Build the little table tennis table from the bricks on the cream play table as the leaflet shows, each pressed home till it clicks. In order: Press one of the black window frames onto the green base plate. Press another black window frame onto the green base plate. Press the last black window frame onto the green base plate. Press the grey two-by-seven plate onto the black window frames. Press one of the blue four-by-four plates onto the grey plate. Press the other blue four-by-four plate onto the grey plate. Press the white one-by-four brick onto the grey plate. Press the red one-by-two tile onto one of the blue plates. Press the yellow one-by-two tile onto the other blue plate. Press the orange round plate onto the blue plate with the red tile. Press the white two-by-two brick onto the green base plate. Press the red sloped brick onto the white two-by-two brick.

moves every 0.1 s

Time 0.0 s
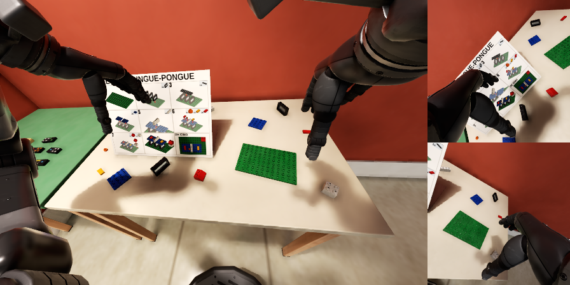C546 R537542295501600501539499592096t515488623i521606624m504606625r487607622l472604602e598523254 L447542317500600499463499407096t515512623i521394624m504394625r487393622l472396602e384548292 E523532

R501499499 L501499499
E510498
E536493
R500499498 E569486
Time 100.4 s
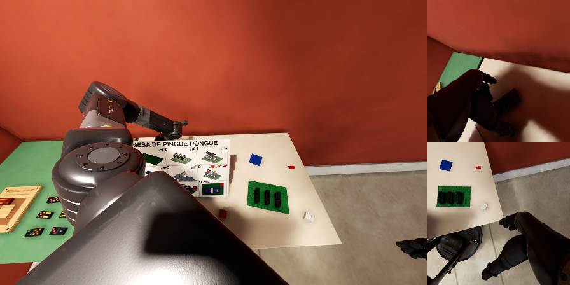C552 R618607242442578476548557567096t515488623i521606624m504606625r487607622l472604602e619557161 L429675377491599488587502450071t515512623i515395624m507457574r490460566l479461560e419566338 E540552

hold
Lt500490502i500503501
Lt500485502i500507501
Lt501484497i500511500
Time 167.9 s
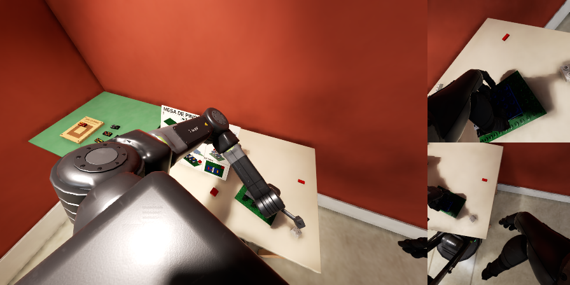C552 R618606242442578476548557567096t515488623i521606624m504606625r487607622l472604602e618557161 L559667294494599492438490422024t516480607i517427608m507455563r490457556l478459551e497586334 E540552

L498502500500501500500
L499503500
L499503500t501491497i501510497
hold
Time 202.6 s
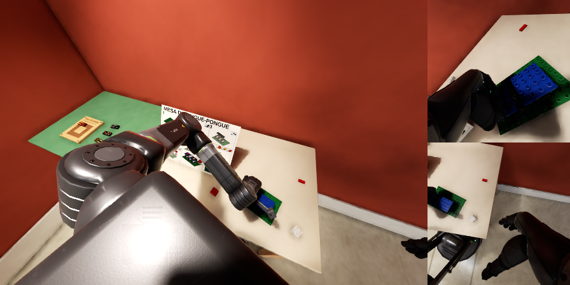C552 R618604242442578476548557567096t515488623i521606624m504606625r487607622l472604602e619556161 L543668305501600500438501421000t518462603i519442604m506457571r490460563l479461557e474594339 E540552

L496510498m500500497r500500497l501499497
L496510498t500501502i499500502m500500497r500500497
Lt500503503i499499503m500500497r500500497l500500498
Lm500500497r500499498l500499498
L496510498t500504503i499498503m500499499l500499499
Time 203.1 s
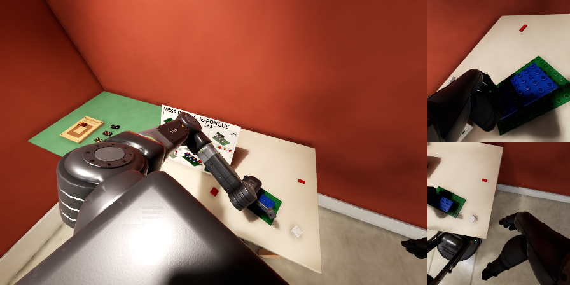C552 R618604242442578476548557567096t515488623i521606624m504606625r487607622l472604602e619556161 L543668305502600500438501421000t517461602i519443604m506456566r490459559l479460553e474594339 E540552

Lm500500501r499499501l500500501
L499499501500500500500t500505504i499497504m500500502
L498497499500500501500t499509507i498492507m500500502r500500502l501501502
L497494499t498517510i498485508m500499504r500501504l501502503
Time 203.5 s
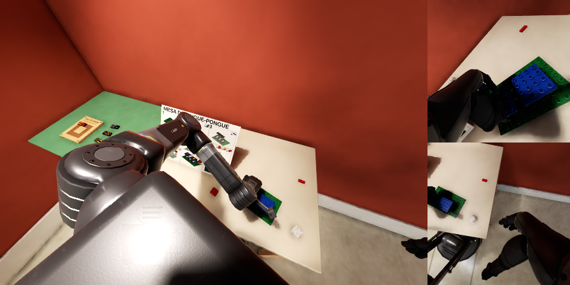C552 R618604242442578476548557567096t515488623i521606624m504606625r487607622l472604602e619556161 L543666304501600500438501421004t517467607i518439608m506456568r490459561l479460555e474594339 E540552

L497484499499500501500t499524510i497476509m500499504r500501505l501502503
L500471502t499522507i497478507m500500505r500500504e502486508
L508461506498500500500t498513503r500500502l500500502e505479511
L513457509497500500500t499505501i500496501m500501502e507476511
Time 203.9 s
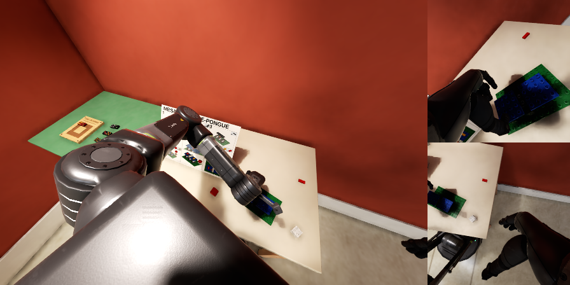C552 R618604242442578476548557567096t515488623i521606624m504606625r487607622l472604602e619556161 L545655305501600498438499421040t515490616i515415617m506456574r490460565l479462558e474589341 E540552

L517456511496499500500i500501500r500500501
R499499500 L517457511496499501500i500501500l500499501
L517457512496499500500
L516457513496500500500e506475508
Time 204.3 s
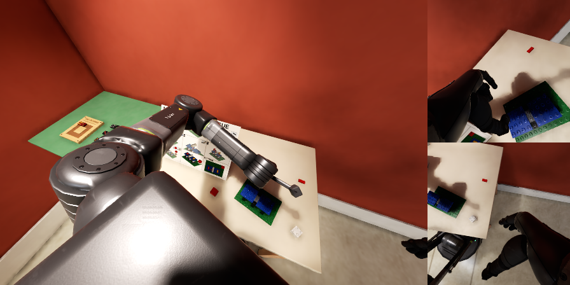C552 R618604242442578476548557567096t515488623i521606624m504606625r487607622l472604602e619556161 L551640309500600493439495421040t515491616i515415617m506457574r490460566l479461559e476580345 E540552

L514460512496500500500e504475508
L513464511497500500500e505478506
L510472509497499500500e504483504
L507479506e504489502
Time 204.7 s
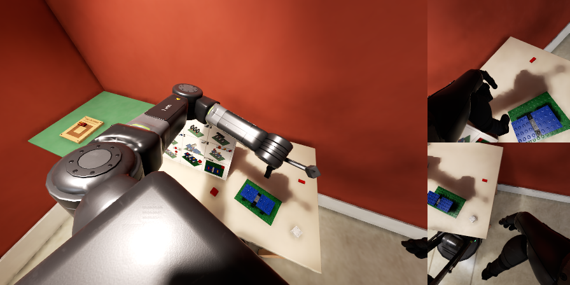C552 R618604242442578476548557567096t515488623i521606624m504606625r487607622l472604602e619556161 L556626313500599488440491421040t515491616i515415617m506457574r490460566l479461560e478571347 E540552

L503488503
hold
L499499500
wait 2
Li500499501
Lt501504504i500494505
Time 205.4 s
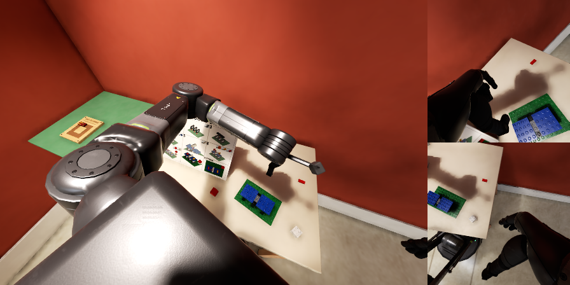C552 R618604242442578476548557567096t515488623i521606624m504606625r487607622l472604602e619556161 L558623314500599488440490421040t515491616i515415617m506457574r490460566l479461560e479570347 E540552

Lt502511507i500487507
Lt499517507i500484506
Lt497515503i501488502
Lt501508500i501494500
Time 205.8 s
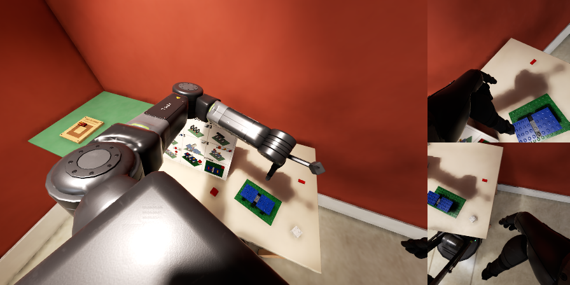C552 R618604242442578476548557567096t515488623i521606624m504606625r487607622l472604602e619556161 L558623314500599488440490421068t514510624i515396624m506457574r490460566l479461560e479570347 E540552

Lt501504499
Li500497499
hold
hold
hold
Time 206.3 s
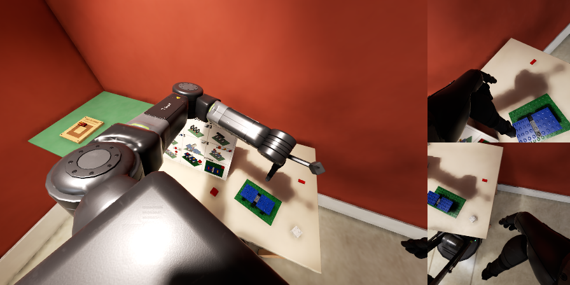C552 R618604242442578476548557567096t515488623i521606624m504606625r487607622l472604602e619556161 L558623314500599488440490421072t515512623i515394624m506457574r490460566l479461560e479570348 E540552

B501501497
B503505486
B505510471
B508515455
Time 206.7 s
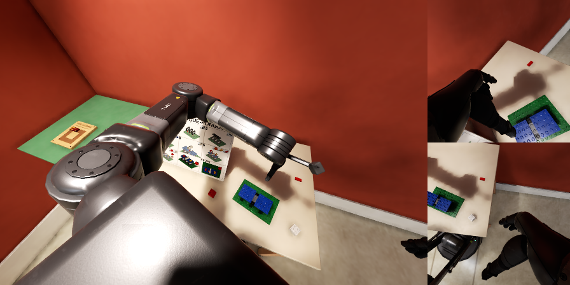C552 R618604243442578476548557567096t515488623i521606624m504606625r487607622l472604602e618556162 L557623314500599488440490421072t515512623i515394624m506457574r490460566l479461560e478570348 E540552

B511519443
B514523434
B514524429
B514524429
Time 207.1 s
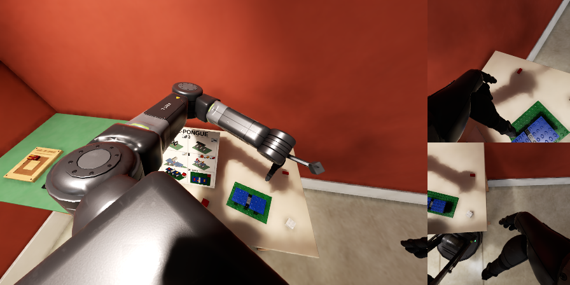C552 R618604242442578476548557567096t515488623i521606624m504606625r487607622l472604602e619556161 L558623314500599487440490421072t515512623i515394624m506457574r490460566l479461560e479570348 E540552

B513522435
B512519444
B509515455
B505510470
